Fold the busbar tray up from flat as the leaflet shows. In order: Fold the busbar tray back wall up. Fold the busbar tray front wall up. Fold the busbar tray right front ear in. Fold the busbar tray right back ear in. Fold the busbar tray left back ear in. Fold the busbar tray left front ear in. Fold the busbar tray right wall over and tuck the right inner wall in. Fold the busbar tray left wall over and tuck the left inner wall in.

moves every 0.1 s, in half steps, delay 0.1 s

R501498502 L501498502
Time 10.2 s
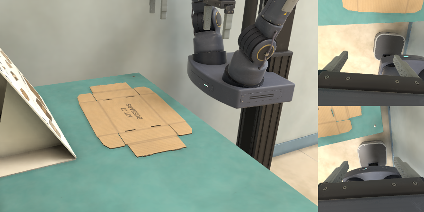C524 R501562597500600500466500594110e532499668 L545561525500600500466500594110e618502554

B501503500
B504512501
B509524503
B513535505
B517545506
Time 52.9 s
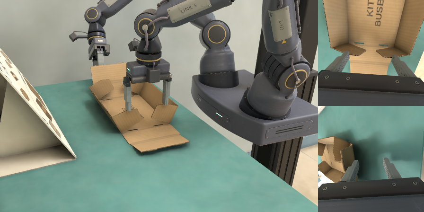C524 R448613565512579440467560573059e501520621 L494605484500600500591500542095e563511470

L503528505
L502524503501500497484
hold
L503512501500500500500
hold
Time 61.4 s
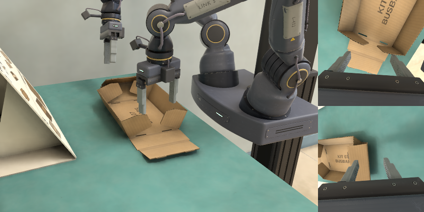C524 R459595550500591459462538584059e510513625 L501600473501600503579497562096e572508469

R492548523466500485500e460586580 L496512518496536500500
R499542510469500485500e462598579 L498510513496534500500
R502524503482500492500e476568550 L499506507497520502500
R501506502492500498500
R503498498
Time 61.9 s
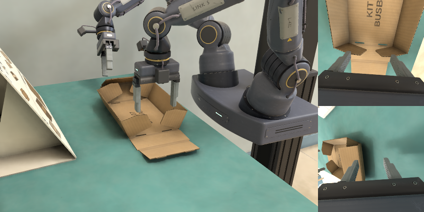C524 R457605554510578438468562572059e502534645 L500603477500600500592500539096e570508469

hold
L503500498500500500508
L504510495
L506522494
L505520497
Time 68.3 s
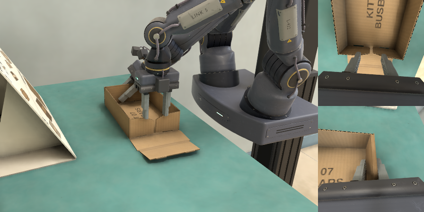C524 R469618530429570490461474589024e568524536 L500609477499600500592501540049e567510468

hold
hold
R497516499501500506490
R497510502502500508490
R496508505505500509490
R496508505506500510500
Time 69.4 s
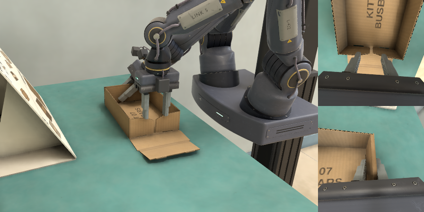C524 R469618530429570491461472588022e568524536 L500609477499600500592501540049e567510468

hold
hold
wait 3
R495524507505500509508
hold
R497522506498500505500
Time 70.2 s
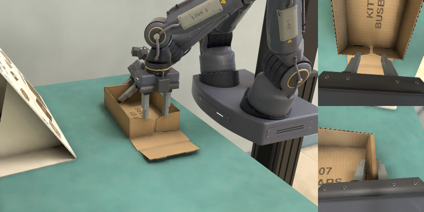C524 R469619530429569491461471588023e568525536 L500609477499600500592501540049e567510468

hold
R497522506498500505500
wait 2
R498524504498500505514
R498524501496500505506
hold
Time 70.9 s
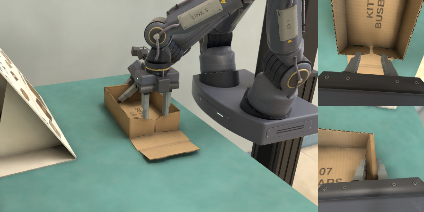C524 R469619530429570490462473588022e568524536 L500609477499600500592501540049e567510468

R498524501
hold
hold
hold
hold
R498506501499500507514 L503496501503484498500
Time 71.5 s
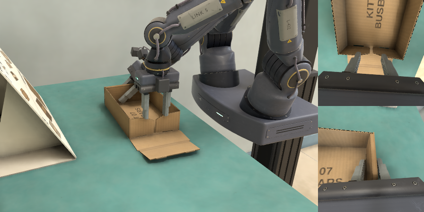C524 R469619530430570490461474588028e567524536 L500609477499600500592501540049e567510468

R499494498 L503478498505468497500
R498484497493500504500 L503466489505464497500
R501478497488502495500 L507464480505464497500
R502472503492502486500 L509476472503468498500
R502466503498502480500 L508488470503472498500
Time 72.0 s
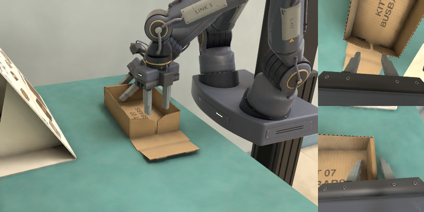C524 R469616529432572488461479590042e566520540 L501603473501600504577496564050e570509469

R502460499502502476500 L507494471503474498460
R508446491504504470500e381436655 L508496466503470498460
R521436481505504465533e411466626 L509498458503466498460
R541456463506504462500e435492569 L513498454504464500460
R553486452506504462500e443510521 L513498454506462499473
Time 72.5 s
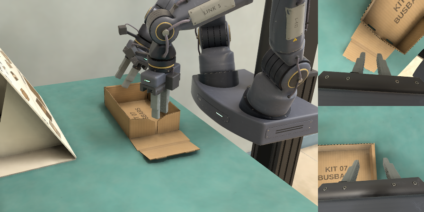C524 R472602526453588492460487590063e539500576 L503601463501600508555492583020e572509467

R553520452505504460500e433524492 L512498452505462497500
R542548460505504460500e424536479 L511500455505464497500
R524568477505504460500e411548477 L511500455503464498500
R512578493504504463500e406556484 L513502454503462498500
R504572502504502470500e417554492 L512504456503462498500
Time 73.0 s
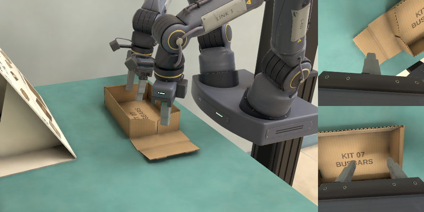C524 R483612516487599499460496592075e520507576 L506601450499599513523487597000e574510464

R500556504503502480500e438546496 L511508459505464497500
R501538502500500491500e461530499 L510518465506464499500
R502528503e476520498 L508532470504462500500
R502514503 L505540484503464498500
R502514503 L503548494505462497500
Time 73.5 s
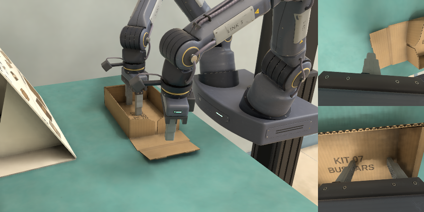C524 R483623516499600500460500592075e506517575 L508606439495598517487483598000e574512461

L500544500506464499500
L503536501503466498500
L501520502502480499500
hold
L501500502500498500500
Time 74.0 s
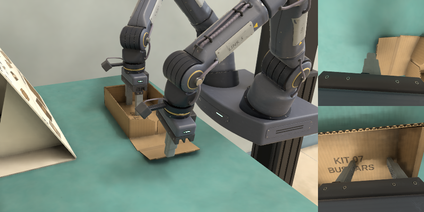C524 R483623516500600500460500592075e506517575 L509616439492598519461479590000e570515459

L501498502
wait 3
L499498503
hold
L499498503
hold
hold
L500526504501500502500
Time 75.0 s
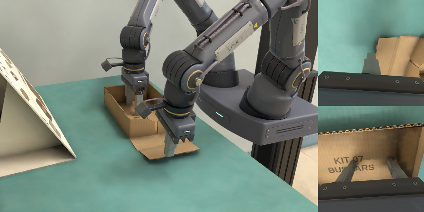C524 R483623516500600500460500592075e506517575 L508616439492598519461479590000e570515459

L497548506505502504500
L495536512517500506500
L494508517527500512500
L493486520531500515500
L490476524534500515520
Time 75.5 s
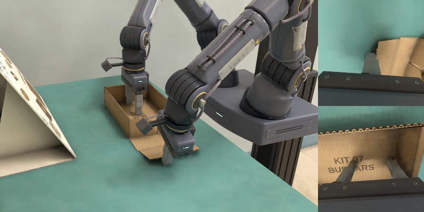C524 R483623516500600500460500592075e506517575 L507622441486593533463464586000e569519454

L489470529533500514500
L488466532528500514540
L487466535520498514538
L487466535511494515540
L481466540505488520500
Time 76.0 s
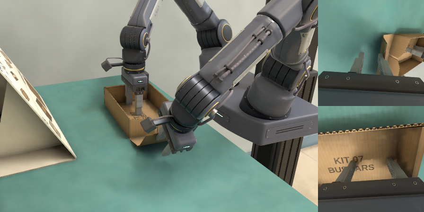C524 R483623516500600500460500592075e505517575 L504613449472579554468439573048e576521449

L477468545500482525500
L472474560499480526500
L468480573497478527500
L468486578494478526500
L471490574490478524496
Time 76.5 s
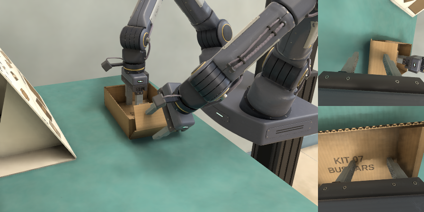C524 R483623516500600500460500592075e505517575 L497607463446571546471433568059e584515454

L476496567479480516500
L481500556468484509500
L489506541463490503506
L495516524462492498497
L498520513461494497500
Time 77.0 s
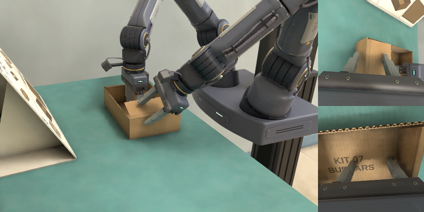C524 R483623516500600500460500592075e505517575 L491608477433573516465450580055e585509462

L499522507460496495492
L500522504459496496500
L501522502461496497495
L502522499461498497500e451496539
L500520500460500495496e448502534
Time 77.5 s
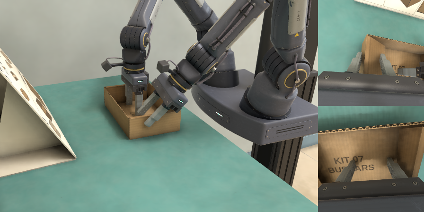C524 R483623516500600500460500592075e505517575 L491612477435575489461480590042e575504474

L503516498460500495500e451504535
L503514498461500497500
L504510495464500493500
L505506493468498488500
L503504494473500488500
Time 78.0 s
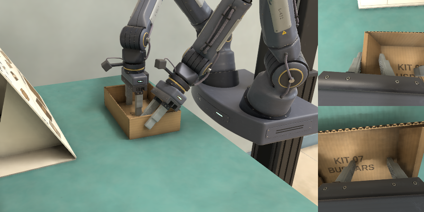C524 R483623516500600500460500592075e505517575 L492616477439570463461514591039e563505483

L503502494479500491490
L502500492487500493500
L503498489495500498490
L505496488
L505496488497498499490
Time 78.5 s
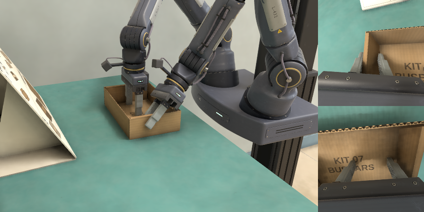C524 R483623516500600500460500592075e505517575 L493616475442568455462527589032e559506488

L504498491497498499490
L503498494498500501490
L502498495498500501490
L502500495497498499490
L501500497499498498490
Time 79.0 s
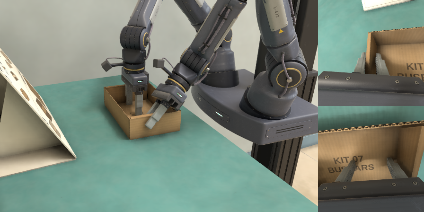C524 R483623516500600500460500592075e505517575 L494615473442568454462527588019e560505488

hold
hold
L500512500496498498492
L500522500495498498514
L501530497495498498503
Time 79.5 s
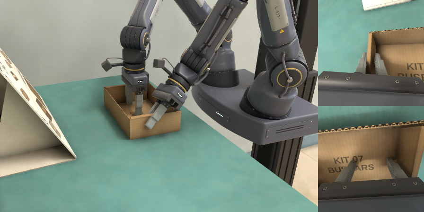C524 R483623516499600500460500592075e505517575 L494615473442568456463526589017e560505487

L502538495494498497500
L503544494
L503548494
L498530492
L497526495499498498505
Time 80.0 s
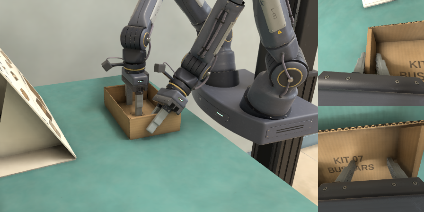C524 R483623516499600500460500592075e505517575 L494618473442568455463528589023e557507487

L496526498
L495524498499498503500
L493524499
hold
hold
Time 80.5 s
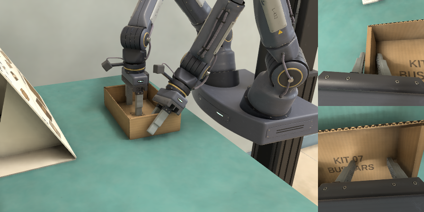C524 R483623516499600500460500592075e505517575 L495619473444570456463526589028e557507487

hold
L492520498494498506500
hold
hold
L492506498493498508514
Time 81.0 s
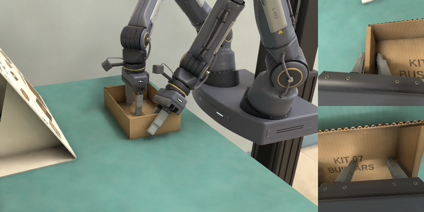C524 R483623516499600500460500592075e505517575 L495619473444571457464526590028e557507487

R502510503 L491494500
R502490503499500503500e501494511 L491484500500496509500
R502462503498500508500e505484529 L495476498508496507500
R504428502495500512500e510474547 L502464499513496499500
R505410504495500512485 L506454503515498489500
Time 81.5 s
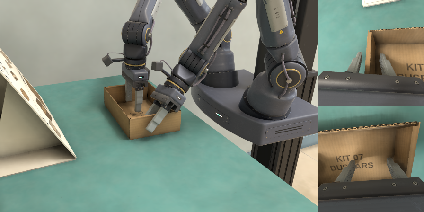C524 R483618517496600499460500592075e506516578 L493616473444572459462522590042e561505487

R504408511494502510500 L506444506515498487500e568476489
R505416520496502509500 L507438505515498487518e571486467
R507424540496500509500 L516434505517498486500e573490466
R508436560497500511500 L526434506518498483500
R508444576497500511500 L538438511518498483500
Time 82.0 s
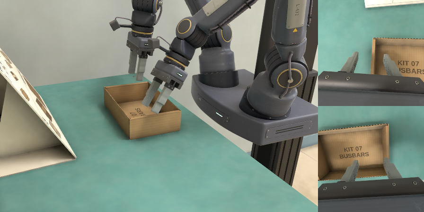C524 R484595523486599494461500592060e515506592 L496600474455584470462512592060e580500482

R510450579496500509500 L548446512518498483500
R510458570496500509500 L553452512517498481500
R509466557497500511500 L555456512517498481500
R505482534498500508500 L549464509516498484500
R502494512499500503500 L541470507516498484500
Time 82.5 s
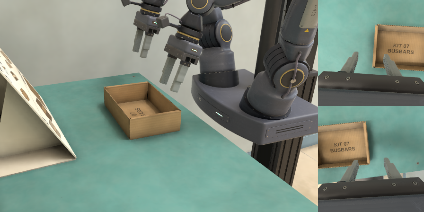C524 R486583541476597490461500592060e530500612 L509586477469594484461504592060e597499480

L525484504511498487500
hold
L503500501
R503498501
L501500502500500500500
L501500502
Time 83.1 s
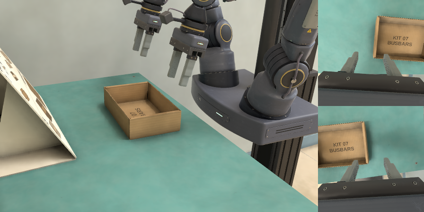C524 R486583541476597490461500592060e531500614 L513583477476597489461500592060e601499480

R501500502
R502500503
hold
hold
hold
hold
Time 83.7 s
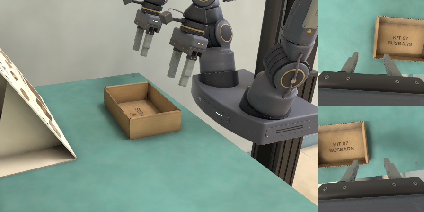C524 R486583542476597490461500592060e532500614 L513583478476597489461500592060e601499480

hold
hold
hold
hold
hold
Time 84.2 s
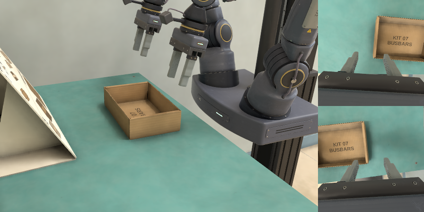C524 R486583542476597490461500592060e532500614 L513583478476597489461500592060e601499480

done
